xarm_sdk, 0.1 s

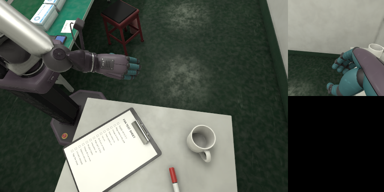R 546 -10 308, 27 56 -78, 96 -19 20, 34, tips 15 22 125, 21 72 126, 4 72 125, -12 72 122, -27 74 109. Camera 682 -368 780, -12 44 -89, 99 16 -6
arm.set_servo_cartesian([546.4, -10.5, 308.2, 165.8, -36.5, 87.1])
arm.set_gripper_position(303)
arm.move_thumb(15.0, 22.5, 124.5)
arm.move_index(21.0, 71.5, 125.7)
arm.move_middle(4.0, 71.9, 125.4)
arm.move_ring(-12.5, 72.4, 121.8)
arm.move_little(-27.4, 74.4, 109.3)

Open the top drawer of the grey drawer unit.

arm.set_servo_cartesian([561.6, -12.9, 279.3, 170.9, -29.1, 74.8])
arm.set_gripper_position(268)
arm.move_thumb(15.0, 24.1, 124.5)
arm.move_index(21.0, 68.5, 124.7)
arm.move_middle(4.0, 69.9, 124.4)
arm.move_ring(-12.5, 70.6, 121.8)
arm.move_little(-27.4, 72.0, 109.1)
